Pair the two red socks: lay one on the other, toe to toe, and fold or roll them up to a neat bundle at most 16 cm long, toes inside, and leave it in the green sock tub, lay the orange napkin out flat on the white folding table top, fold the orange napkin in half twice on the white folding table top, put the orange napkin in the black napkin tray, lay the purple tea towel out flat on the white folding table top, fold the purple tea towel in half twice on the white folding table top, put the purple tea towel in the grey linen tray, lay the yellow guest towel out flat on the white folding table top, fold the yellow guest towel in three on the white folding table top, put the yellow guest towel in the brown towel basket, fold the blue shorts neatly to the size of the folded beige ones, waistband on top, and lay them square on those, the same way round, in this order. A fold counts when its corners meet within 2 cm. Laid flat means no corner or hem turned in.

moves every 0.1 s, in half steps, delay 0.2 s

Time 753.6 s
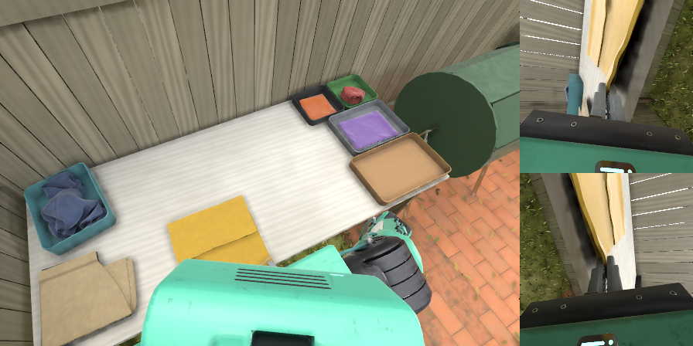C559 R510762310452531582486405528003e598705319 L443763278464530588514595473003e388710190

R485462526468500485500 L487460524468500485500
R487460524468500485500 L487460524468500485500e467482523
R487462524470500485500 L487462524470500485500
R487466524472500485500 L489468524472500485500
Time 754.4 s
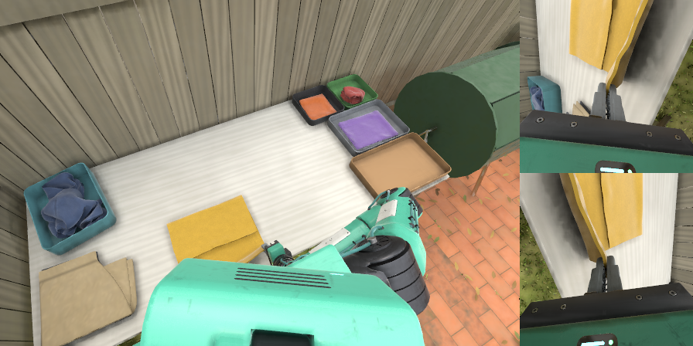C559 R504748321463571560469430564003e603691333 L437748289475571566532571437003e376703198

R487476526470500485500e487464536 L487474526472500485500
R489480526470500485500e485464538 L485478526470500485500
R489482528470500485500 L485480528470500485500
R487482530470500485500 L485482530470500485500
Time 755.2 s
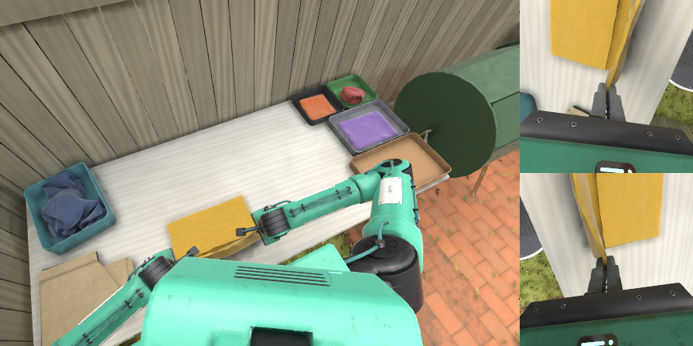C559 R498738334481595524458470585003e597676348 L431738302493595530542530414003e370699219

R481496536472500485500 L483494536472500485500
R481496534472502487500 L481494534472500487500
R483494534472502485500 L483492536472500487500
R483496534470500485500 L483494538472500485500
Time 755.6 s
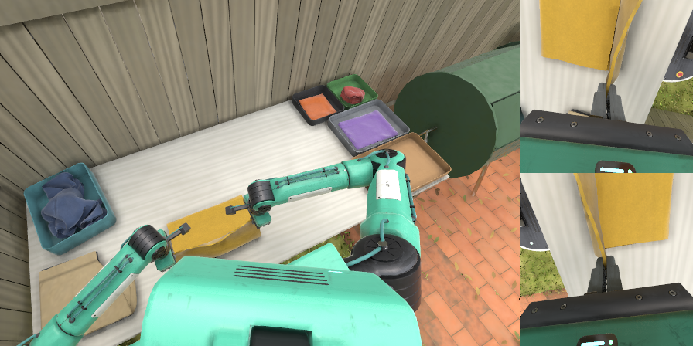C559 R494737342491600503456493589003e591672354 L427737310503600509544507410003e370698230

R477504540470500487500 L481504542472500485500
R473514545470500487500 L475516547470500485500
R473520549472500485500 L473522551470500485500e508474572
R477522552472500485500 L473522551472500487500e508468574
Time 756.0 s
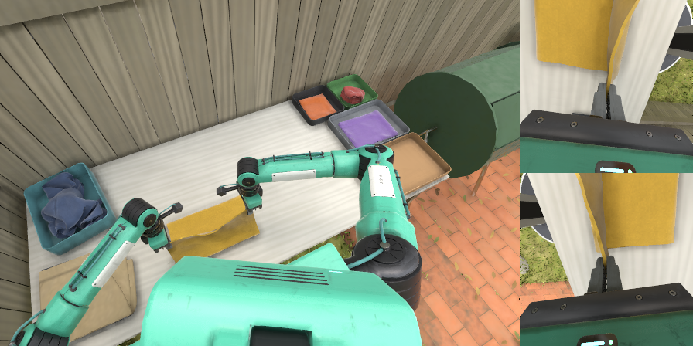C559 R490737350501598481457518588003e583671357 L423737318514598488543483411003e372696242

R481530548478500488500 L475528545478498490500e519482562
R483538542484500492500 L481536538484498492500
R483542536486500494500 L483540534486500494500
R483540534488500494500 L483540532488500494500
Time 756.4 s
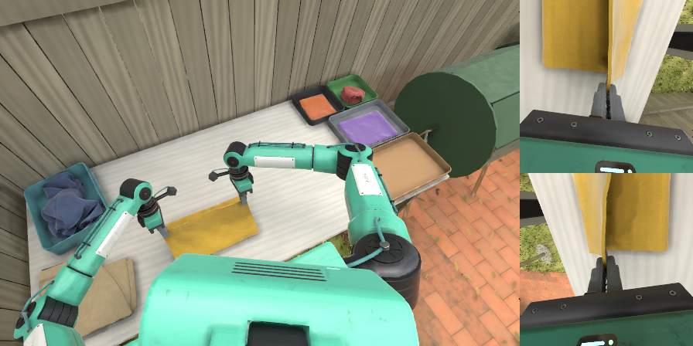C559 R485744361511592463459538583003e570673360 L418744329523592469541462417003e375692256

R485544530490500494500 L483544530490500496500
R487544524492500496500 L485544524492500498500
R492528512496500498500 L492528514
L498508504498500500500
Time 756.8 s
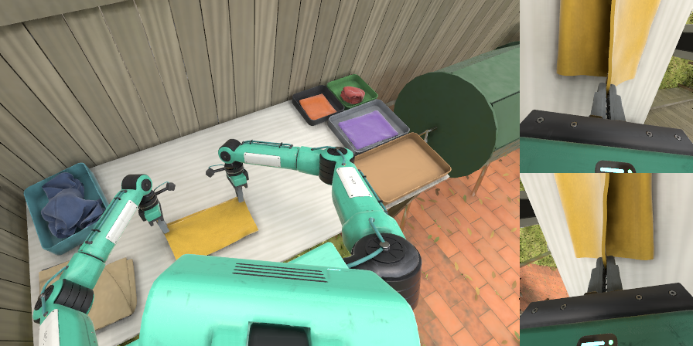C559 R481753368515588454461548579003e557677359 L414753336527588461539453421003e381692265

L500496496500500500500
hold
L500498498
hold
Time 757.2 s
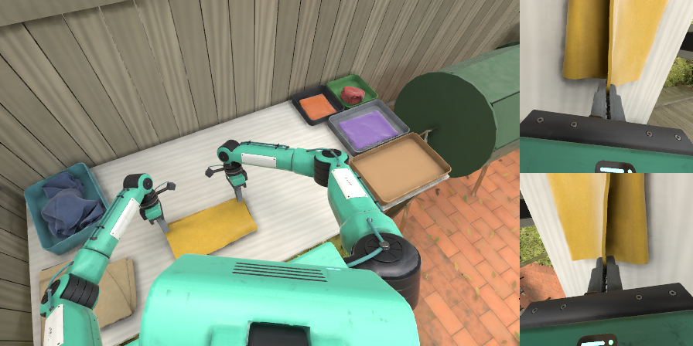C559 R481756369515587453461549578003e554678358 L414755337527587460539452422003e384692268

R500502502 L500502502
R504514510496500498500 L502514512496500498500
R504528520494500496500 L503530524492500496500
R504536520492500496500 L503538528492500496500
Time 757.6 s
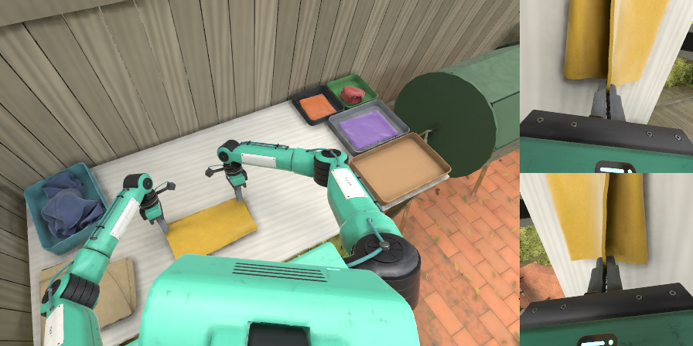C559 R481756370515587453461549578003e553678358 L413756338528587459539451422003e384692269

R504536516492500496500 L501536524492500498500
R502530510492500496500 L500528514494500498500
R500520506492500496500 L502520506494502496500
R500508502 L500512500
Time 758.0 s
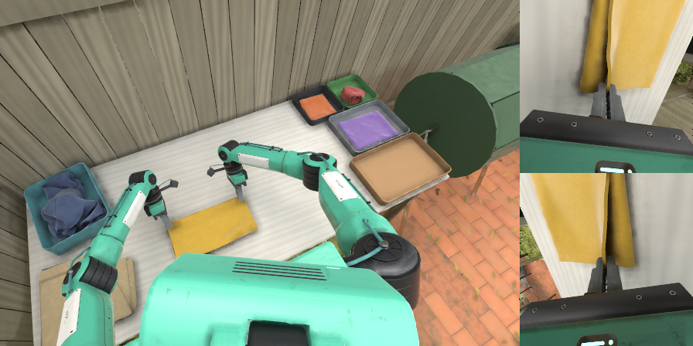C559 R481764374518583448463555575003e545681356 L414764344531583454537445425003e393691279

L500502498498500500500
R502498498
hold
hold
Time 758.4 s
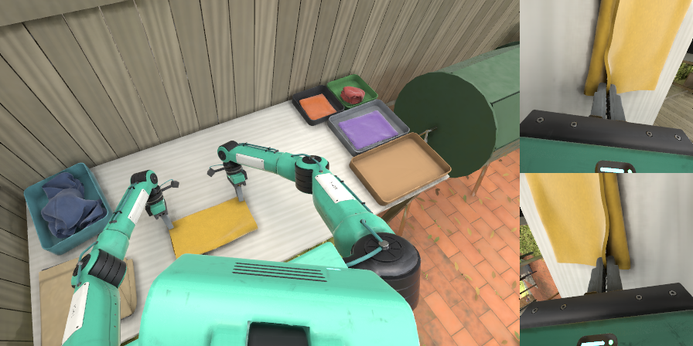C559 R481766375519581445464558573003e540682355 L414766345532582452536442427003e398689283

hold
hold
L502496496
hold
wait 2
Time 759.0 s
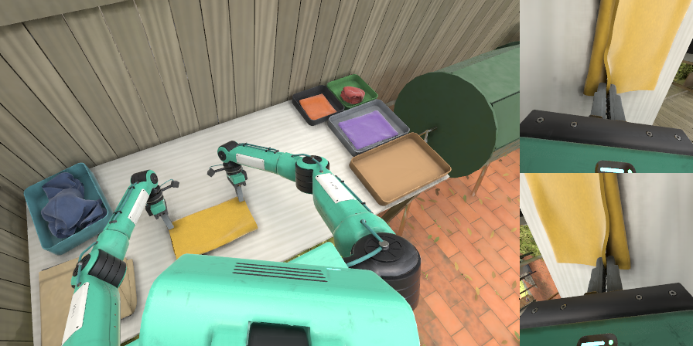C559 R481766375519582445464558573003e540682355 L414766345531582452536443427003e398689283

R504494494500500500506 L502496494500500500514
R506492492500500500518e502492504 L502492490500500500518
R506488492 L502490490
R502486492 L502488492500500500503
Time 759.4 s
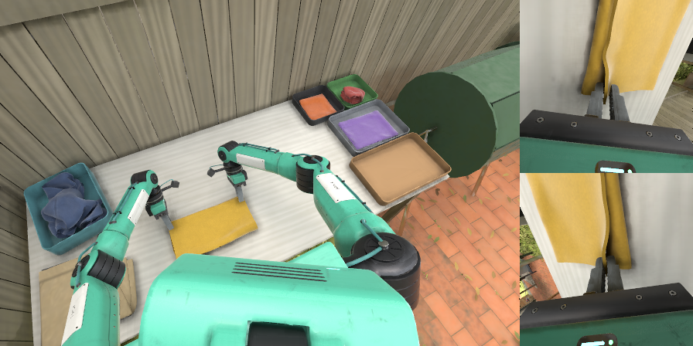C559 R482766375519582445464558573015e540682355 L414766344531582452536443427020e398690283

R498484500500500500503 L500486502
R494482512500500500507 L494482514500500500504
R490476520 L490476520
R488474520502500500511 L492472520504500500511
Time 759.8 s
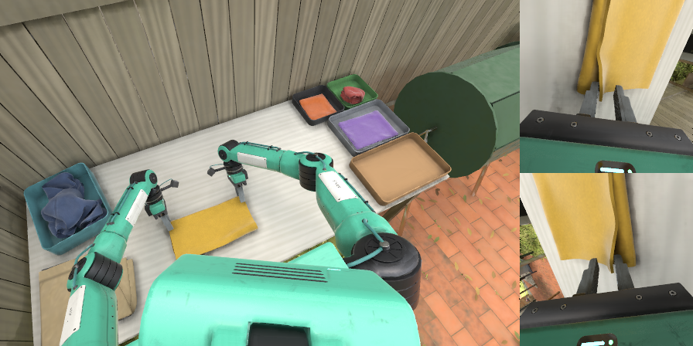C559 R482763375519582446464557574029e542681356 L414764344531582451536442427028e396690281

R486472508514500506500 L502472512514500506500
R484472492526500513511 L514472504526500513511
R484470482532500515500 L524472497530500515500
R484470480532500517512 L528470491532500517513
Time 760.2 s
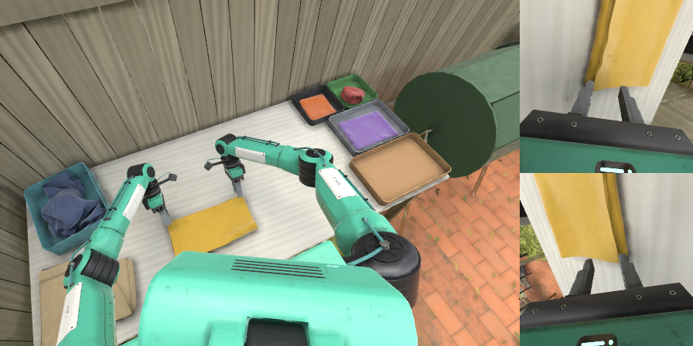C559 R479758378517586451463552577049e542678358 L413758348529586457538449423048e395687282

R491474464532500517500 L536472479532500515500e457514445
R497478444530500515513e564490503 L549478463532500515512e459516439
R501480434530500515500e558490499 L553480453532500515500
R501480438528500515500 L551480455530500513500
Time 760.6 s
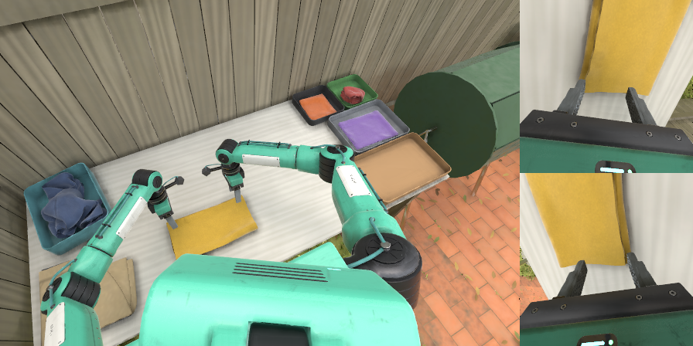C559 R476753372506596473458527587072e557675360 L420753346518596479543473414073e384691270

R501488458518500510500 L533488471518500506500
hold
hold
hold
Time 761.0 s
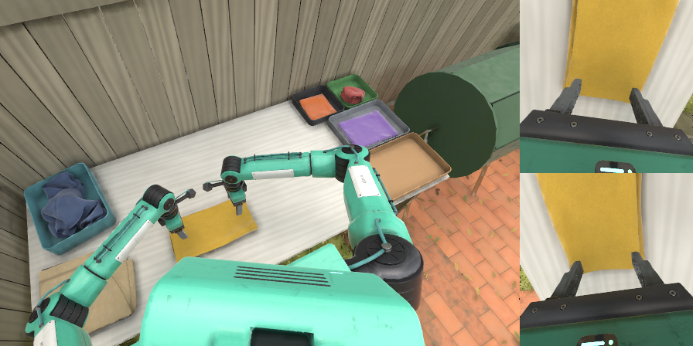C559 R476749361498599490456508590075e568674359 L429750338510599496544492411075e379694258

L500496498
hold
R502494494 L502494496
hold
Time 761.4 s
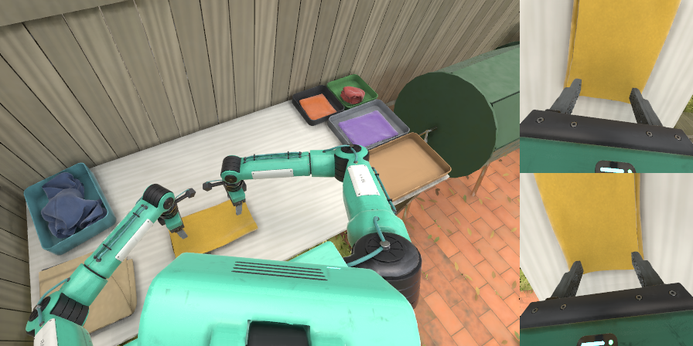C559 R476750362498599489456509590075e568674359 L428750339510599495544491411075e379694258

hold
L500498498
hold
hold
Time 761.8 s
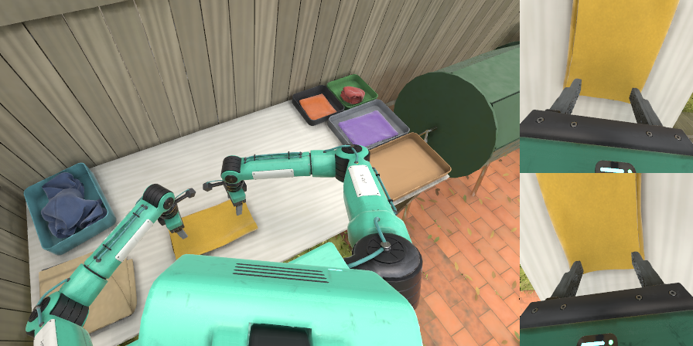C559 R476749361498599489456509590075e568674359 L428749338510599495544491411075e379694259

R502536496512498498521 L502536496506500512521
R502572496522498494500 L502572496510500522500
R502580494518500496500 L504580496508500516500
R500564498 L502562500
R500546496 L500542498
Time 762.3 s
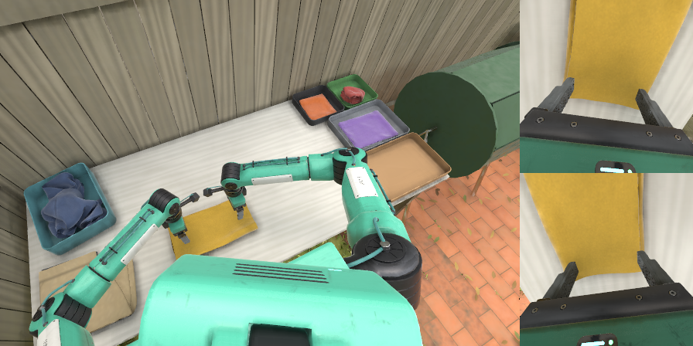C559 R476757361500600497456503590097e566677358 L429757338502600498544498410096e381696258

R500522498 L500524496
R500510498 L500512498
R502504496 L502506496
R508502482 L508502482
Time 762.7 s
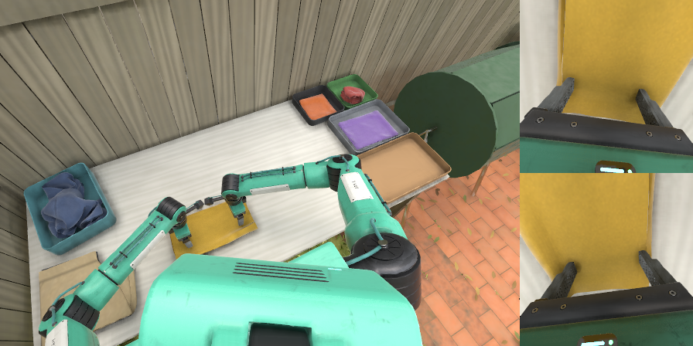C559 R476767361500600500456500590096e564682355 L429767338500600500545500411096e384699257

R517502466 L515502466
R527502445500498498500e520502498 L525502445
R534502429 L534500427
R538502423500498500500 L540500419500498500500
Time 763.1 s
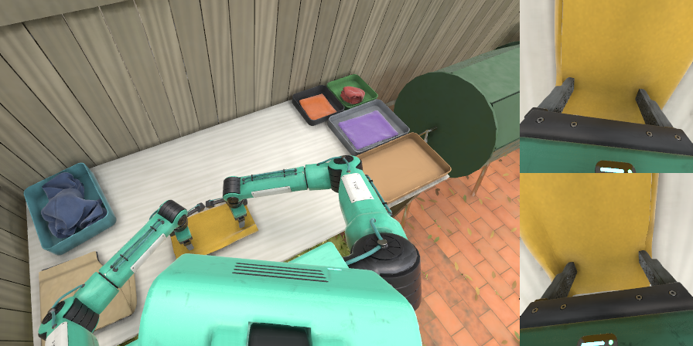C559 R478768358500600500456500590096e566682355 L430768335500600500545500410096e383700255

R542504421 L542500419
R544504421 L542500419498498500500
R542504425498498498500 L538502421
R542502425 L540502421498498500500
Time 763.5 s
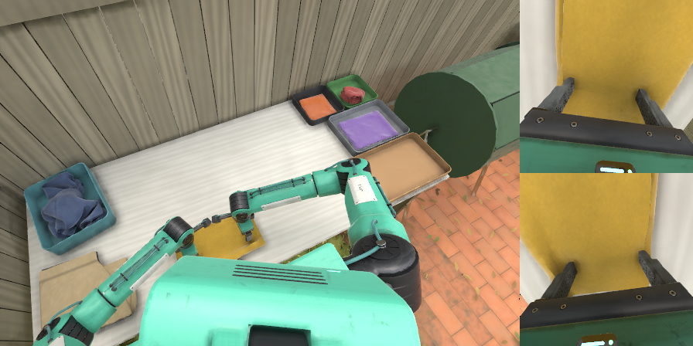C559 R485768343500600501455499589096e573684353 L438768320500600501545501411096e381704246

R540500425 L538502423
R533500435500498500500 L531502435
R523502452e510504492 L523502452
R515502472 L513502472
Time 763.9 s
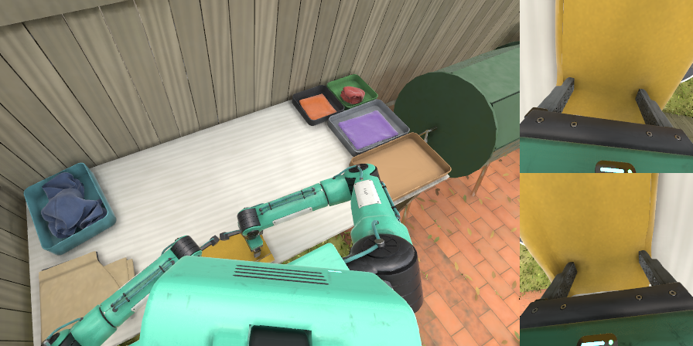C559 R493768328500600500454500589096e579686350 L446768304500600500546500411096e381707237

hold
hold
hold
R504502492 L504500488
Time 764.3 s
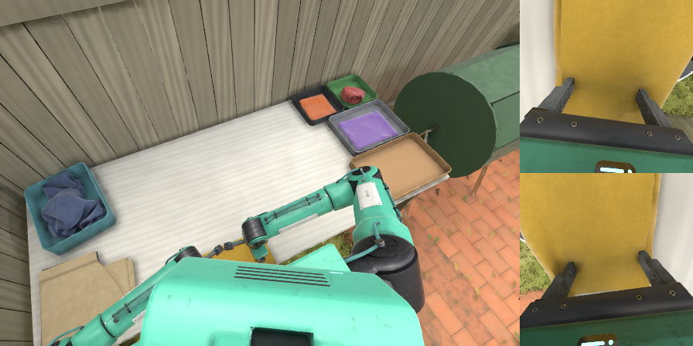C559 R496768322500600500453499588096e581686349 L449768298500600500546500411096e382707234

R506498486500500500497 L506496482500500500497
R506478486 L504478484
R506458492502500500497 L500458490502500500497
R510454492510500506500 L498456490512500502500
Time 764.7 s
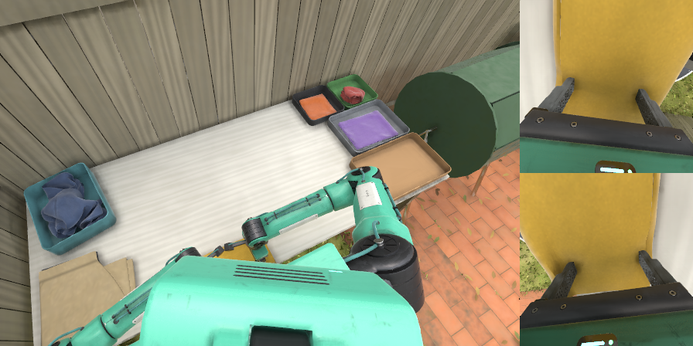C559 R496768321500600500453500588094e581687348 L449768296500600500546500411093e382708233

R514464488518502514497 L498464482522502506500
R518470482522502516500 L499470476526504509500
R516470482522502518497 L499470474528504507494
R516472482522502518500 L497472476528504507500
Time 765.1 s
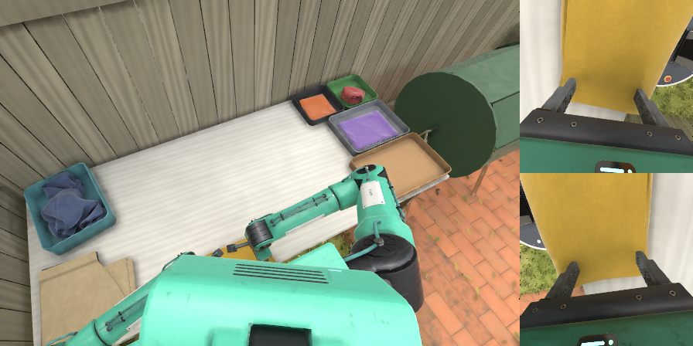C559 R498760319495600507454491588088e585685348 L449760294498600509546509412090e379706230

R516474482524500519496 L497474476528504509497
R520480478528500517500 L501482470530502513500e491496464
R525486473532500517497 L505488464532500515496
R527490471534500517500 L509490460534500517500
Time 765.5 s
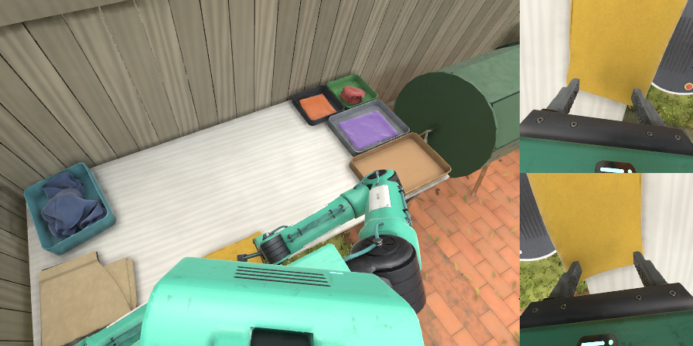C559 R502754315482595523457471586081e593685344 L449754289493595529542529414081e375704222

R527490471534500517497e521524466 L509490460534500517497
R527490471534500517500e517524466 L507488462536500517500
R525490471534500517500e517526464 L505490466534500517500
R525500471534500517500e513528462 L507500466532500517500
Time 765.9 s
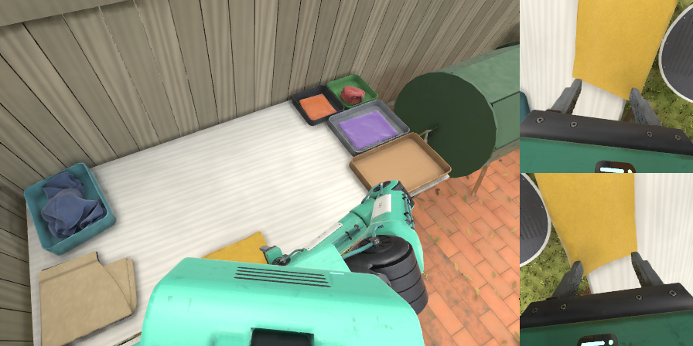C559 R507752310471585545462447576075e599690337 L450752281483584551537553424074e376705213

R525510471534500517495 L507510464532500517496
R523514472532500517500 L509514464532500515500
R523514474532500515500 L509514466532500515500
R523514472532500515500 L507514466532500515500
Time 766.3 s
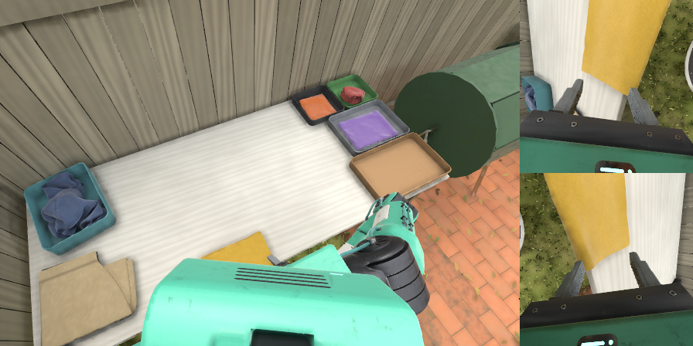C559 R513752304461567563470426560070e602696329 L451752274473567569530574439070e379707204

R521516472530500515500e503528456 L507516466532500515497e520510484
R512526480528500515500e507528452 L507528474528500515500
R506540488524500513497e505528452 L504540488524500513500
R502548492522500510500e493528460 L502548494522500510500
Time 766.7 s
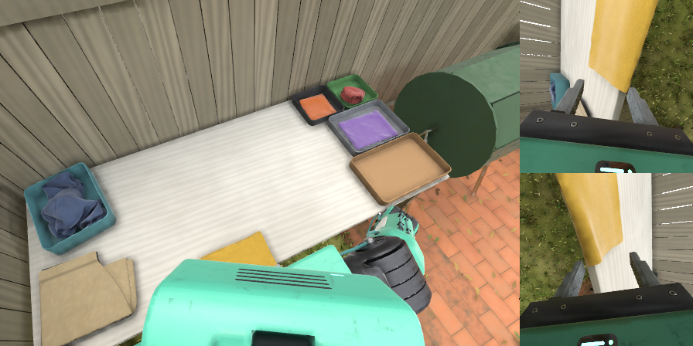C559 R517755298455546576480412542070e603702320 L453755267467546582521589458067e383709198

R502548494520500508493e483528468 L502550494522500510495
R498542500522500510500e485526466 L498542500522500510500
R496530506522500510500e493522464 L498528506522500510500
R498516504514500506500e499512476 L498512506514500506500
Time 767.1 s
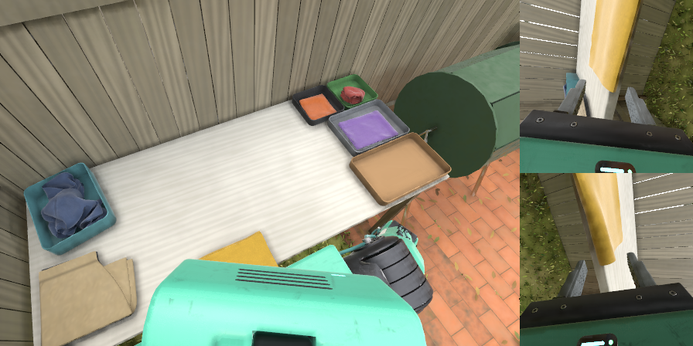C559 R518764296452529583487404526063e601708312 L453765265464528589513596475062e389713199

R500504500506500502500 L500504502
hold
hold
hold
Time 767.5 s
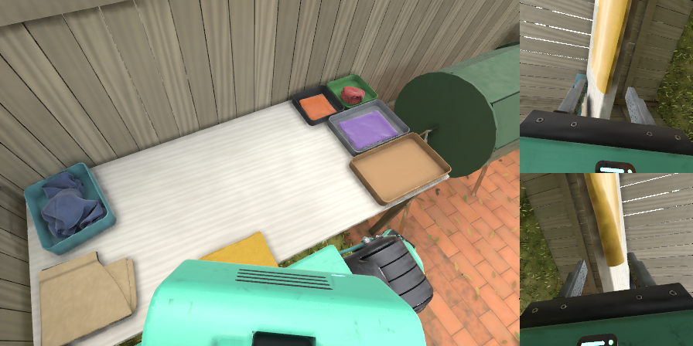C559 R518769297450517585492401515063e600711306 L453768266463517591508599485062e393716201

hold
R502500500 L500500500
R500502502 L498504502
R500502502
hold
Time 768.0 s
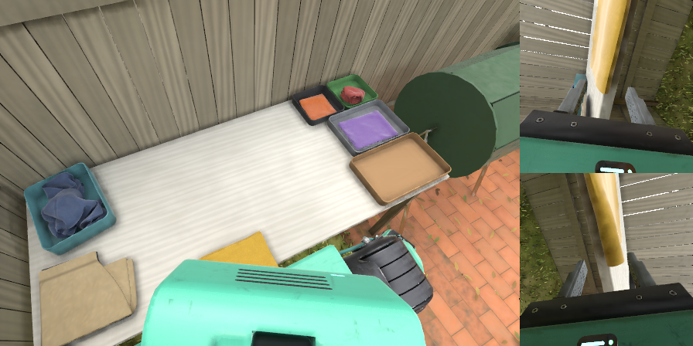C559 R518769297451517585492402515063e600711306 L453769266463517591508598484062e393716201

hold
R490500520504500502503 L490498522504500502503
R479498542506500504493 L479494546508500504493
R477494546510500504500 L477492550510500506500
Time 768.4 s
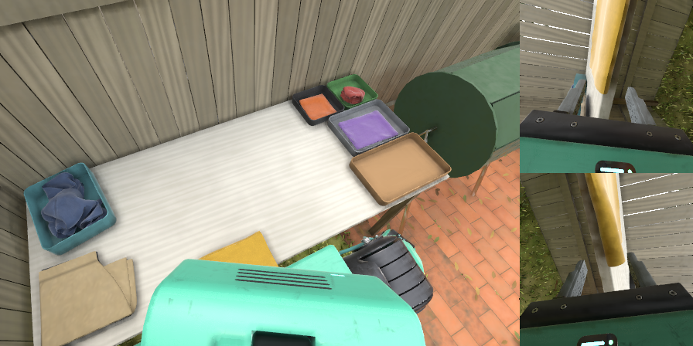C559 R517769298451517585492401515064e600711307 L453769267463517591508598485064e393716201

R481490538512500504479 L483492538510500506485
R490490522508500504500 L490492522508500504500
R496490508502500502487 L496492506504500500486
R500496500 L500496498
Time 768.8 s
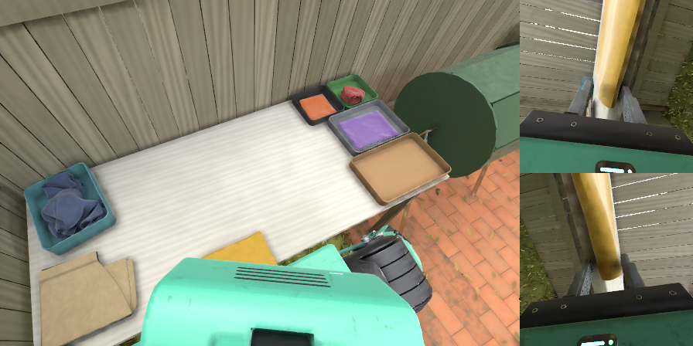C559 R513768307450509586496400508044e598711309 L448768277462509592504600492045e392716205

R502502498500500500490 L500502496500500500490
R502506498500500500490 L500508496500500500490
R502508496500500500490 L502510498500500500490
R502508496500500500490 L502508498500500500490
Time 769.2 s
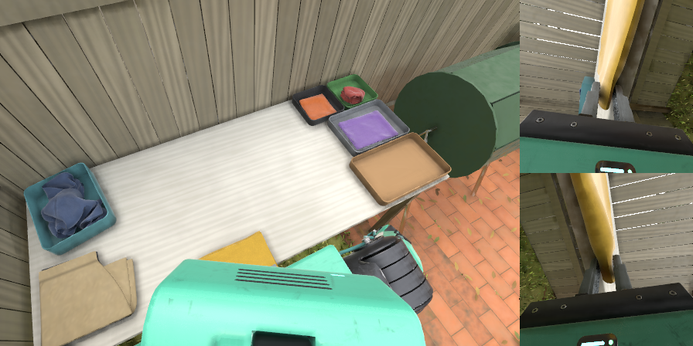C559 R513768308450509586496400508021e598710310 L448768277462509592504600492021e391716205

R502504498500500500491 L500504498500500500490
R502500500500500500494 L500500496500500500494
R502498498500500500495 L500498498500500500495
R500498498
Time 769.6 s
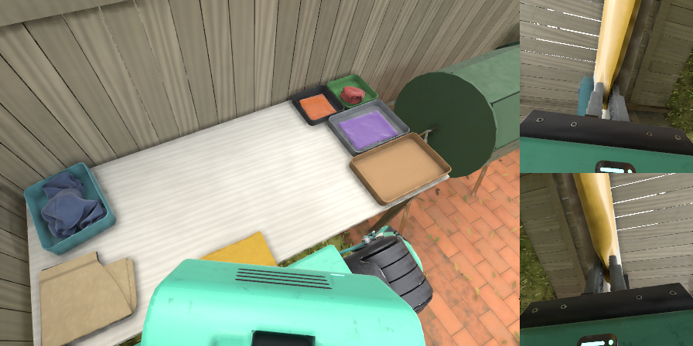C559 R513769307450509586496400508008e598711309 L448769277462509592504600492008e392716205

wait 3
L500498498
hold
hold
R498476504492500496500e508486518 L498478502492500496500e482490504
R496454510484500492500e521472532 L496458506482500492500
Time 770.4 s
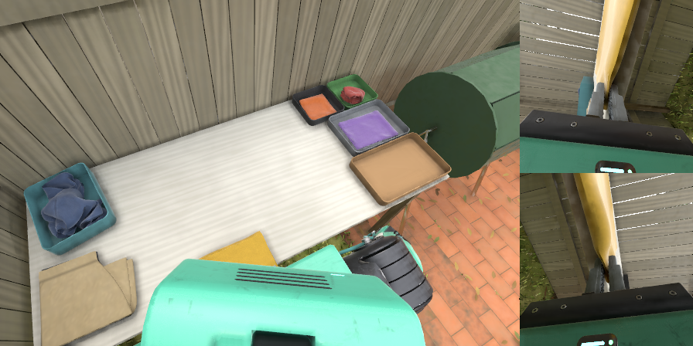C559 R513769307450509586496400508008e598711309 L448769277462509592504600492008e392716205

R494444520478500490500 L496446516478500490500
R495442524478500490500 L493444524480500492500
R495438526480500490500 L495442526480500490500
R495438526480500490500 L493440528480500490500
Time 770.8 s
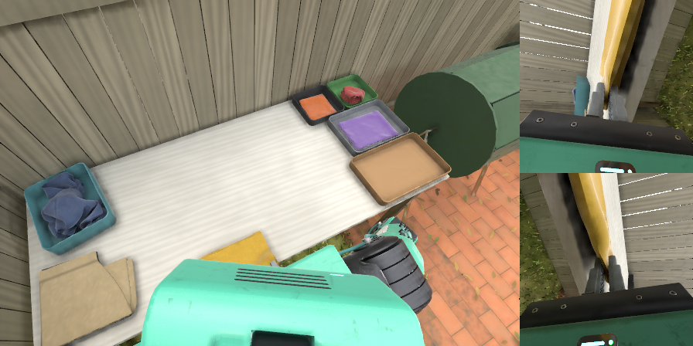C559 R512760311451522584490403520008e602706315 L447761279463522590510597480008e386713205

R493440536478500490500e523452541 L493438538478500490500e472480521
R491440550476500489500 L491436550476500487500e473482535
R491440556474500487500 L493438556474500487500e479486542
R495442556474500487500 L495440556476500489500e485490546
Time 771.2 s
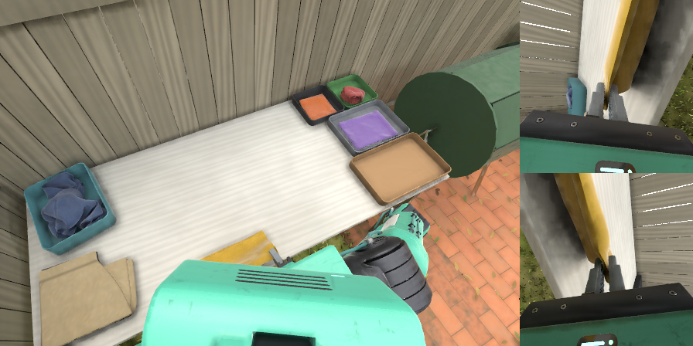C559 R511747318453539579483408535008e608697322 L446748287466539585518592465008e380708207

R495446554478500490500 L493444554480500490500
R493456550484500492500 L491456552482500492500
R491460548486500492500 L491460550484500492500
R491460548484500492500 L491458550486500492500
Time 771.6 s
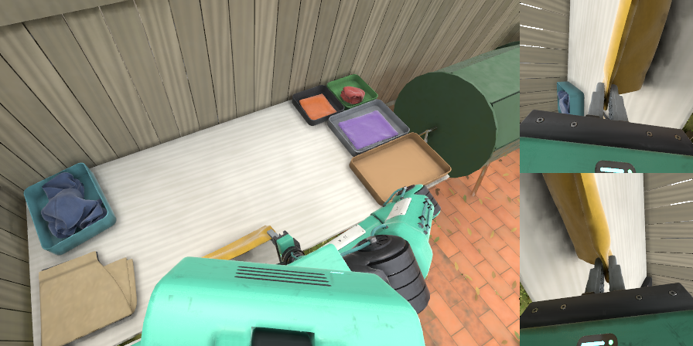C559 R509736330457556571475417550008e612684331 L444736299470556577525583450008e377706216

R491460550484500494500 L491458550486500492500
R491460550484500494500 L493458550484500494500
R489464554484500492500 L489460554484500494500e497484562
R483464556484500492500 L483462558484500492500e493478562
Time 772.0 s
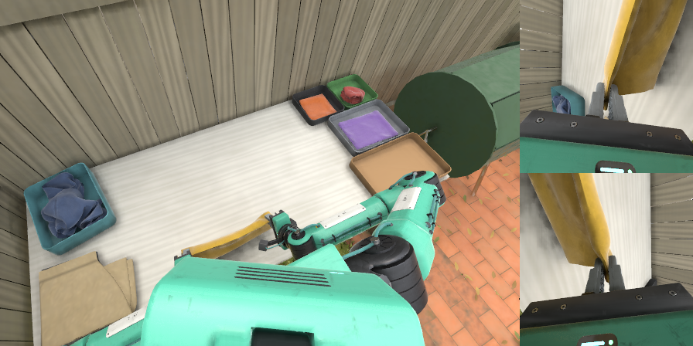C559 R507728341460566564471425559008e614675337 L442728310474566571529575441008e376704226

R481464560486500492500 L479462560486500492500
R483464560486500492500e487458532 L479464558486498494500
R487466552488502494500 L483468550488500494500
R489470540490500496500 L487474540490500496500
